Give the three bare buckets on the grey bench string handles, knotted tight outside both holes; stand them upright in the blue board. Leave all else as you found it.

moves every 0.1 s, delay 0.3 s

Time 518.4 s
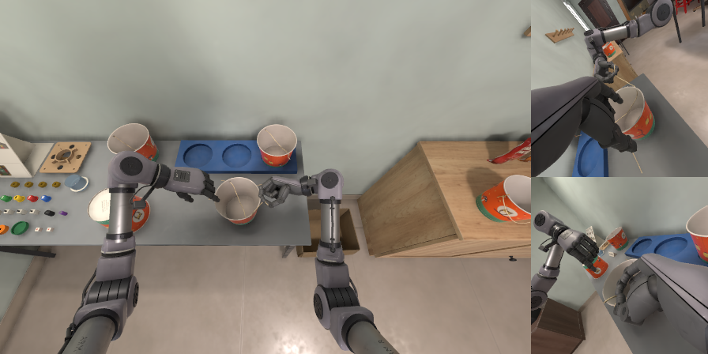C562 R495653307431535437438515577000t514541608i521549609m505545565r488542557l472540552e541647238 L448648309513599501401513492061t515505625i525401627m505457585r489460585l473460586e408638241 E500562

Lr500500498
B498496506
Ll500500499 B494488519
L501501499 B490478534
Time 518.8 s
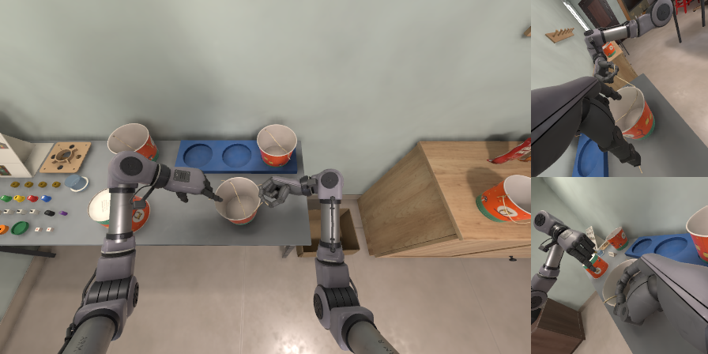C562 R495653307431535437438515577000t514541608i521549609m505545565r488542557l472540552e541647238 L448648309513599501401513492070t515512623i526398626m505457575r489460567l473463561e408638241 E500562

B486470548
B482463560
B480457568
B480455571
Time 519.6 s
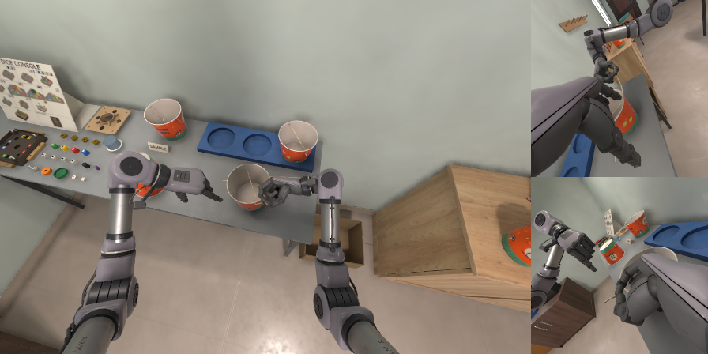C562 R498654306433535435435515574000t514541608i521549609m505545565r488542557l472540552e548648239 L451649306513599502401513489070t515513623i526398626m505457574r489460566l473463559e415639233 E500562

B488476540
B493485525
hold
hold
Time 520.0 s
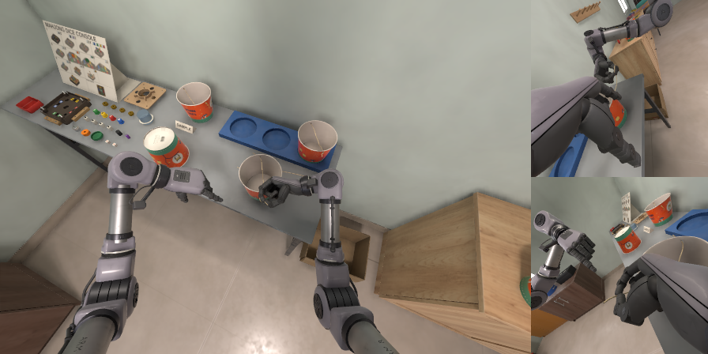C562 R500647308433535435436515575000t514541608i521549609m505545565r488542557l472540552e549641241 L453642309513599502401513490070t515513623i526398626m505457574r489460566l473463559e416632238 E500562

hold
hold
hold
hold
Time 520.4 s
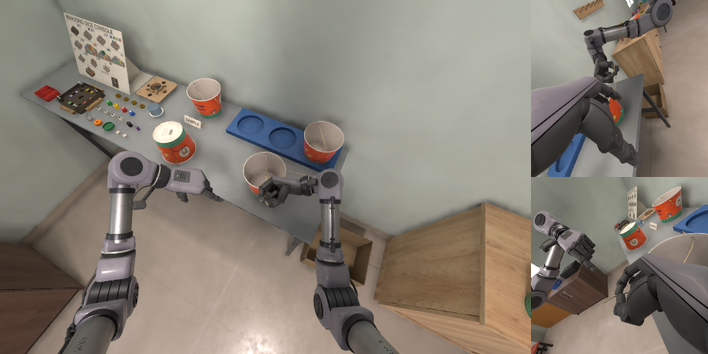C562 R499654308430535439439515578000t514541608i521549609m505545565r488542557l472540552e545649238 L452650311513599501401513494070t515513623i526398626m505457574r489460566l473463559e411640243 E500562

hold
hold
hold
hold
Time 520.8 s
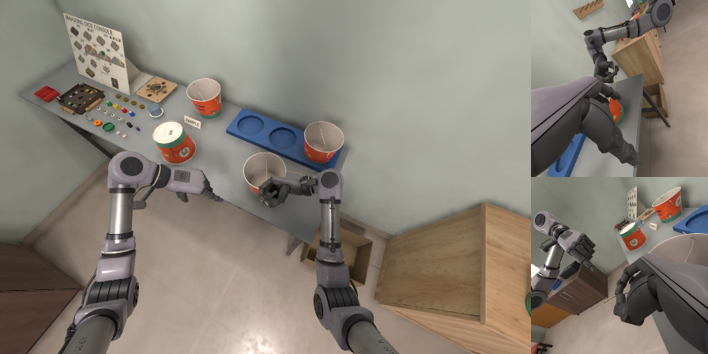C562 R499654307430535438439515578000t514541608i521549609m505545565r488542557l472540552e545649238 L452650310513599501401513494070t515513623i526398626m505457574r489460566l473463559e411640243 E500562

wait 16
L504500500505503499500t501491502i500503501
R501499500501500500500 L509501501511508498500t500488502i499506501
L517502502520515497500t500486501i499509500
R502499500502499500500 L523503503528520496500t500488496i499509499
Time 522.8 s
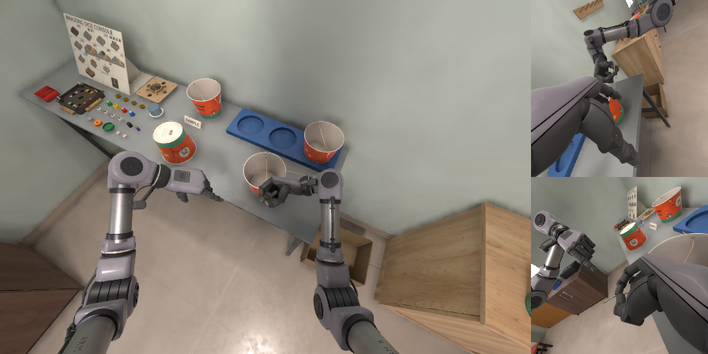C562 R499654307430535438439515578000t514541608i521549609m505545565r488542557l472540552e545649238 L453650310513599504401513496069t515511623i526398626m505457574r489460566l473463559e412640243 E500562

R503498500 L527503503533523496500t500489492i499508497
R503498500502499499500 L528504503536525496500t500490488i499509493
R503498499502499499500 L526505503538525498500t500490487i499510489
R502498499502499500500 L522506502539524501500t500490491i499510486
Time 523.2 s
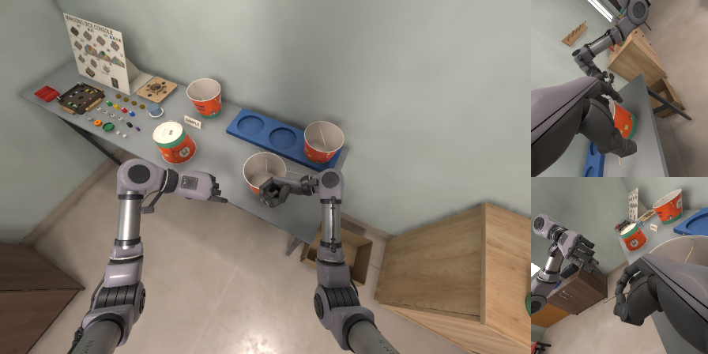C562 R500654307430537439438513578000t514541608i521549609m505545565r488542557l472540552e546649238 L462651313523591534405514528045t515494621i524410625m505457574r489460566l473463559e416644238 E500562

R502498499502499500500 L519508500540523503500t500490495i499509490
R502498500502499500500 L516508499540521505500t500490499i499509495
R502498500502499500500 L515508500541520506500t500490500i499510499
R502498500502499500500 L514508500540520506500t500490500i499511500
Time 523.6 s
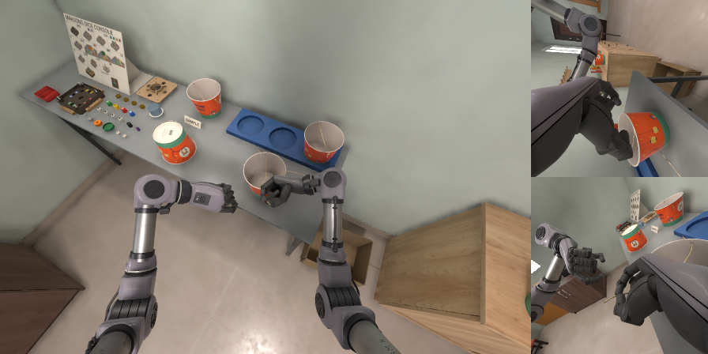C562 R501653307431539439438511577000t514541608i521549609m505545565r488542557l472540552e546649238 L473652315542562567421488561026t515481609i524423611m505457574r489460566l473463559e422649230 E500562

R502498500502499500500 L513508499540520508500i499510500
R502498500502499500500 L511507499540518511500i499505500
R502498500502500500500 L510506498541517513500t500505500i500501500
R502498500502500500500 L510505497540517514500t501505499i500503498m500500498r500500498l500500499
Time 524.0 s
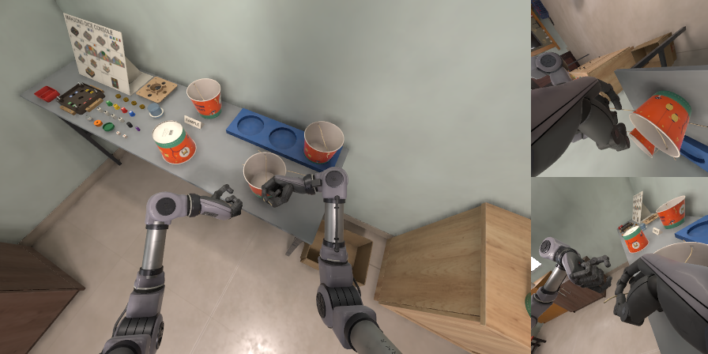C562 R502652307432541439436509577000t514541608i521549609m505545565r488542557l472540552e547649239 L479654315558527577440450563010t515471609i523434610m505457574r489460566l473463559e426652223 E500562

R502498499502499500500 L509505497539516515500t500504500i500502500m500499500r500501500l500500501
R502498500502499500500 L509505498540516516500t500497500m500500501r500501500l500500501
R503498500502499500500 L508505499539515518500t500495500i500500501m500500501r500500501l500500501
R502498500502499500500 L507504500538514520500t500498500i500501500l500500499
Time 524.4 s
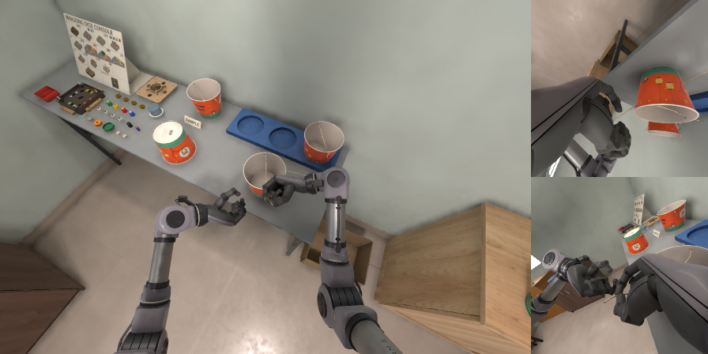C562 R503652307433543440436507576000t514541608i521549609m505545565r488542557l472540552e547649239 L484655314575496566467411532010t516473608i522439609m505457573r489460565l473463559e429654215 E500562

R502498500502499500500 L507503500538513522500t500497499i500503499m500500497r500499498l500500498
R502498500502499500500 L507502500537512523500t500499500i500499500m500500501r500499500l500500499
R502498500502499500500 L508502500537513524500i500499500m500500501r500500501
R502498500502499500500 L508501502535514524500r500500501l500500501
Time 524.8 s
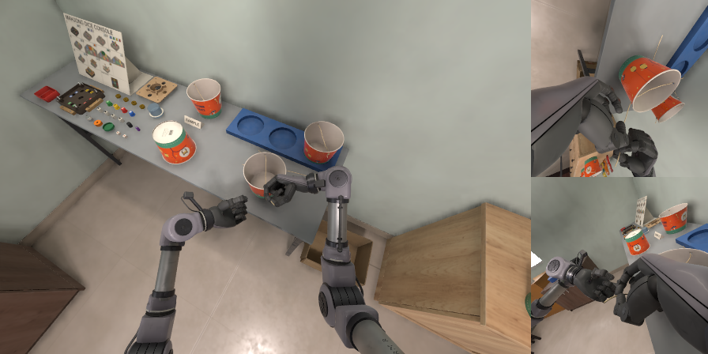C562 R504651307434545440435504576000t514541608i521549609m505545565r488542557l472540552e548649239 L488657312591487539498403475006t516469608i522441609m505456574r489460566l473463559e434656208 E500562

R502498500502499500500 L509500507531517526500
R502498500 L510498512527521528500
R502498500502500500500 L512497515524523530500
R502499500502499500500 L512497515523524532500
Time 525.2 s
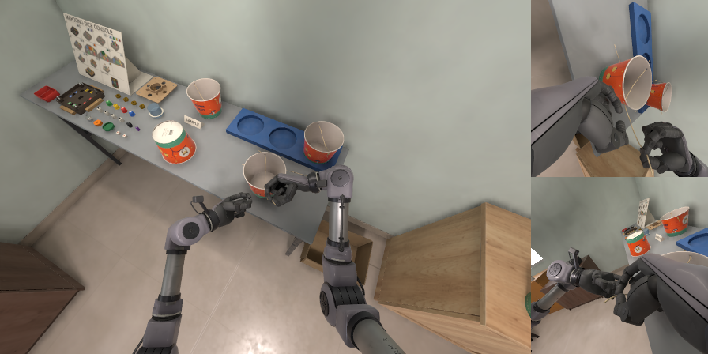C562 R505650307434546440434502575000t514541608i521549609m505545565r488542557l472540552e549648239 L492658312598504519516427433005t516468608i522440609m505456574r489460566l473463559e437656207 E500562

R502499500 L513497513520523530500
R502499500501499500500 L512497513519521528500
R502499500 L509498510514516521500
R501499499501500500500 L506499505509510514500
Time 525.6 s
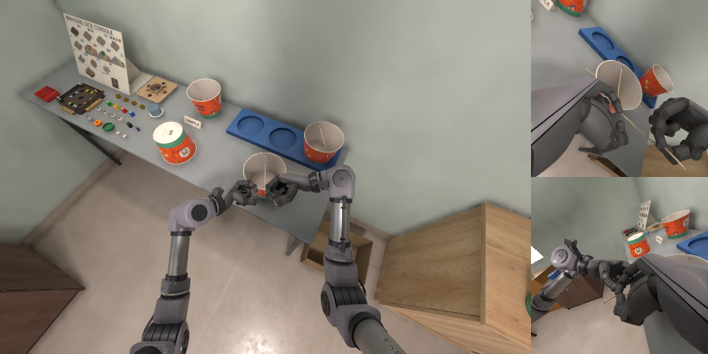C562 R506650307435548441433500574000t514541608i521549609m505545565r488542557l472540552e550649239 L497659317587549493510467406005t516468608i522440609m505456575r489460566l473463559e443655222 E500562

L503499502504505506500
L501499500502502502500
hold
L500500500
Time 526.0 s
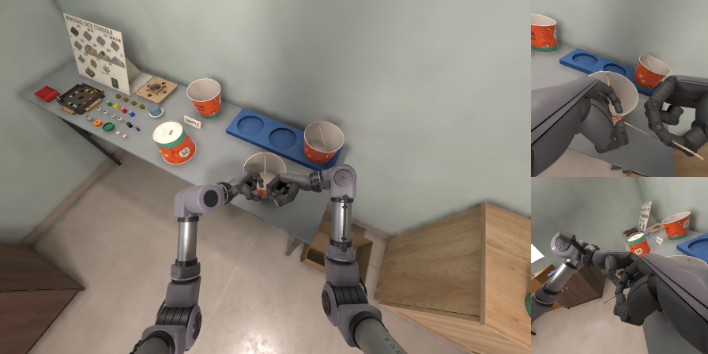C562 R506649307435549441433499574000t514541608i521549609m505545565r488542557l472540552e550649239 L499659320573567488500483402005t516468608i522440609m505456575r489460566l473463559e448653228 E500562

L501501500
L503504499499499498500
L506508498
L509510497500500498500
L510510498
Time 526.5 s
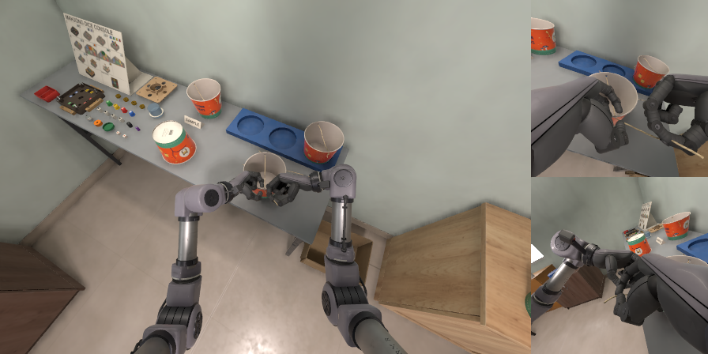C562 R506649307435549441433499574000t514541608i521549609m505545565r488542557l472540552e550649239 L499659320572568488499484401005t516468608i522440609m505456575r489460566l473463559e448653228 E500562

L508509499
L506506499
hold
hold
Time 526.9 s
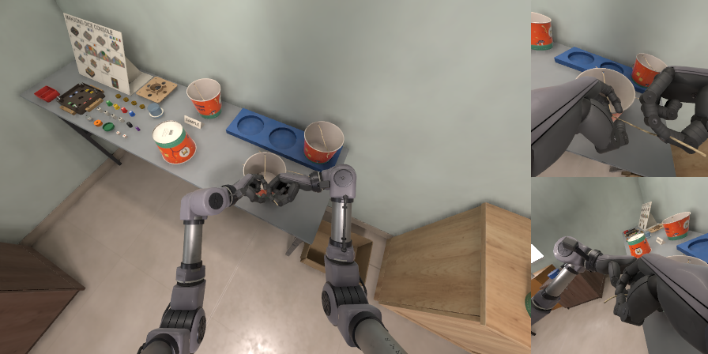C562 R506649307435549441433499574000t514541608i521549609m505545565r488542557l472540552e550649239 L503663319574566488499483401005t516468608i522440609m505456575r489460566l473463559e451654226 E500562

hold
hold
hold
hold
hold
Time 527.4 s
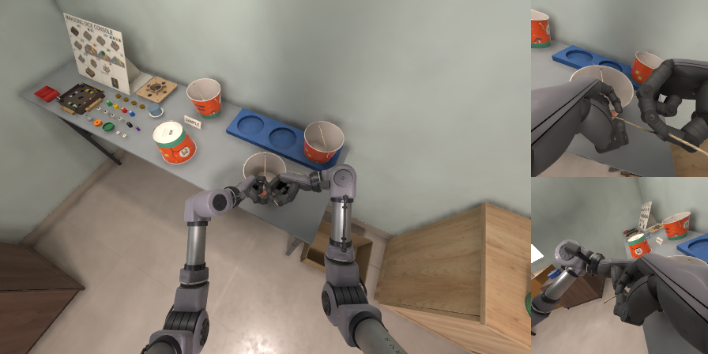C562 R506649307435549441433499574000t514541608i521549609m505545565r488542557l472540552e550649239 L504664319574566488499483401005t516468608i522440609m505456575r489460566l473463559e453654225 E500562

L500500501t500496500i500503500
Lt500495500i500505500
Lt500495500
Lt500497500i500505500
Lt500497500i500505500
Li500505500
Lt500497500i500505500
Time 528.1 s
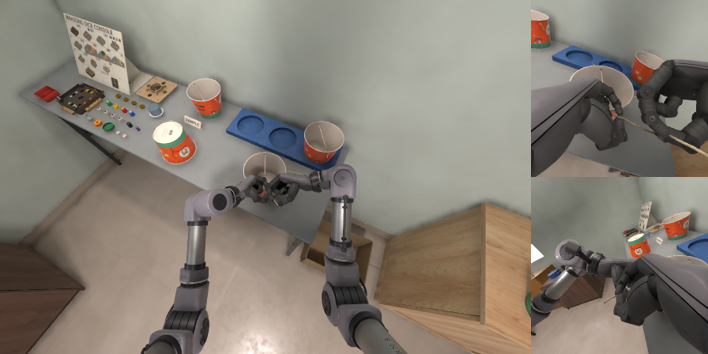C562 R506649307435549441433499574000t514541608i521549609m505545565r488542557l472540552e550649239 L504664319574566488499483401000t516463608i522444609m505456575r489460566l473463559e453654225 E500562

Lt500496500i500505499
Lt500495500i500505499
Li500504498
Lt500495499
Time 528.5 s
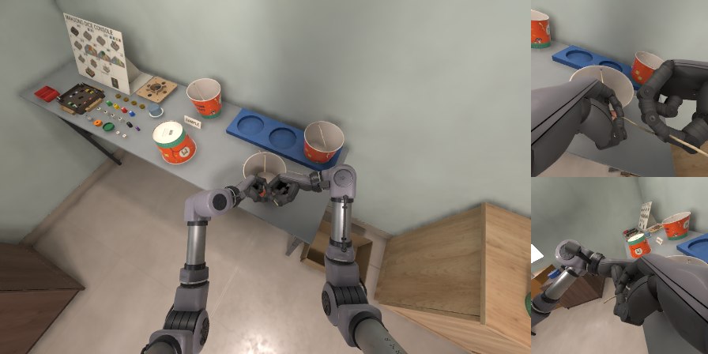C562 R506649307435549441433499574000t514541608i521549609m505545565r488542557l472540552e550649239 L504664319574566488499483401000t515461609i521450610m505456575r489460566l473463559e453654225 E500562

Lt501498498
Lt501496497i500505496m500500497r500500498l500500498
Lt501496497r500500497
Lm500500497l500500497
Lm500500497r500500497
Lm500500497r500500497l500500498
Lm500500497l500500498
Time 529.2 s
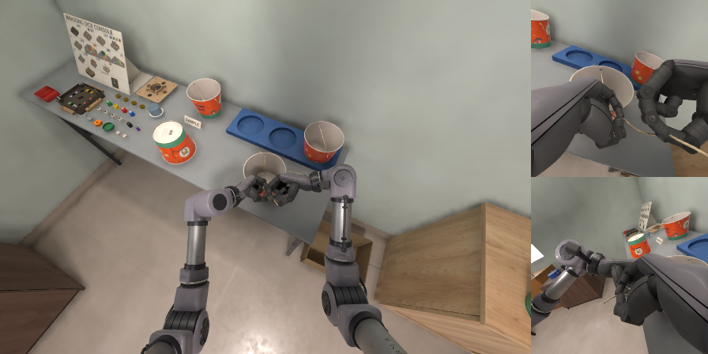C562 R506649307435549441433499574000t514541608i521549609m505545565r488542557l472540552e550649239 L504664319574566488499483401000t515459608i521451609m505456571r489460563l473463557e453654225 E500562

Lm500500497r500499498l500499498
Lr500499498
Ll500499499
R500500501499501500500 L499500500498498499500l500499499
R499501502497502500500 L497500500495494497500
R498502504492505501500 L495501500491486495500
R497502506487508502500 L493501500485477492500
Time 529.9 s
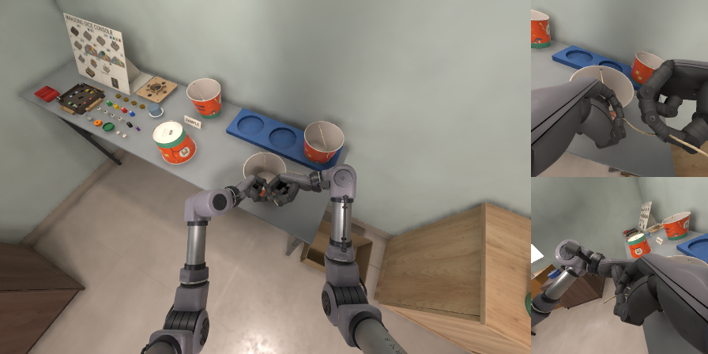C562 R506649307435549441433500574000t514541608i521549609m505545565r488542557l472540552e550649239 L504664319574566488500483401000t515459608i521451609m505456567r488459559l473461554e453654225 E500562

R497502507484511503500 L492502499481472489500
R497502508482512503500 L492502499478469487500
R499503509480511504500 L493502500476469485500
R502503510479509504500 L495502500476471483500
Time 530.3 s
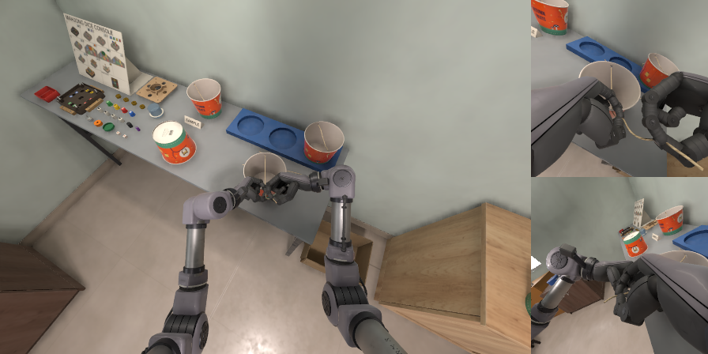C562 R505649308431541441438507578000t514541608i521549609m505545565r488542557l472540552e550649239 L503664320581559495517469406000t515459608i521451609m505456567r488459559l473461553e453654223 E500562

R504504511479507505500 L498502500475472480500
R505503510478506505500 L499502499475474478500
R507502510477506504500 L500501500475476476500
R507501509475506501500 L502501501474479474500
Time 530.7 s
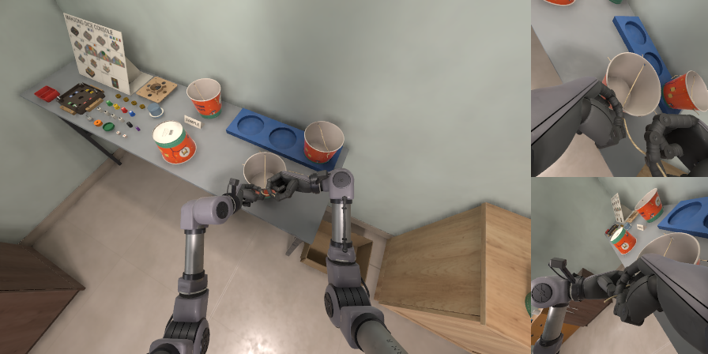C562 R505650313419517444450530581000t514541608i521549609m505545565r488542557l472540552e553649239 L500664320590540519543431442000t515459608i521451609m505456567r488459559l473461553e454655220 E500562

R507500508475506498500 L503500503475483474500
R507498507474506496500 L503500503475485473500
R505497505479505495500 L503499503480488477500
R504498503486503496500 L502499502487492484500
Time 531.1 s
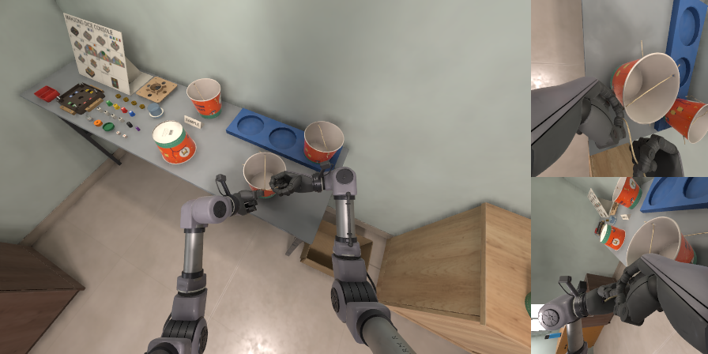C562 R507650317415497448454551573000t514541608i521549609m505545565r488542557l472540552e556648241 L500664321591521536529406480000t515459608i521451609m505456567r488459559l473461553e452655221 E500562

R502499501492502498500 L501500501492495491500
hold
R500500500499500500500
L500500500
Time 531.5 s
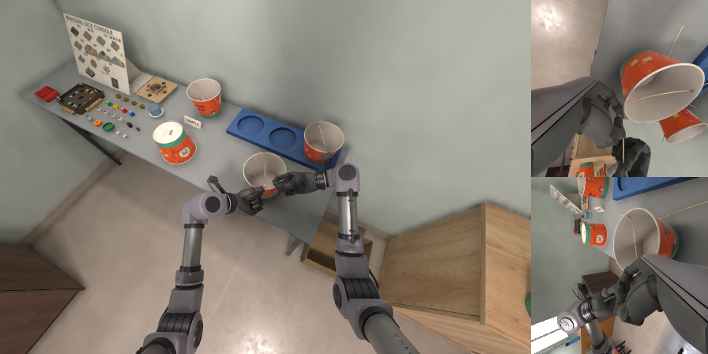C562 R509649319410487458463575555000t514541608i521549609m505545565r488542557l472540552e558647243 L502663323587503550496401513000t515459608i521451609m505456567r488459559l473461553e449654224 E500562

hold
hold
R501502500499501500500 L500500500495499498500
R503505499496502499500 L501500500489497495500
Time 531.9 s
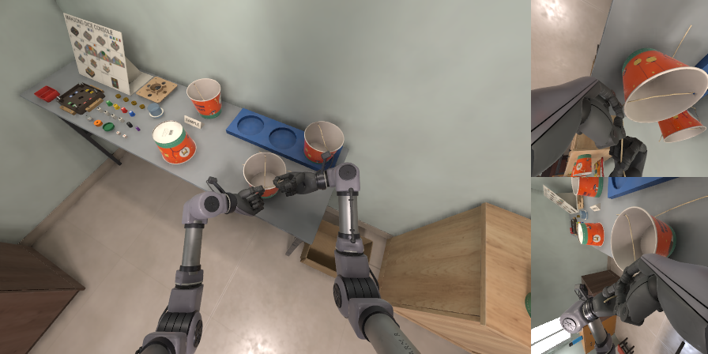C562 R509649319410486458463576554000t514541608i521549609m505545565r488542557l472540552e558647243 L502663323586503551495401515000t515459608i521451609m505456567r488459559l473461553e449654224 E500562

R505509499493503499500 L502500502481493492500
R506513499490504498500 L503500502473490489500
R507516499488504498500 L504500503467488487500
R506517498487505498500 L503499503464488486500
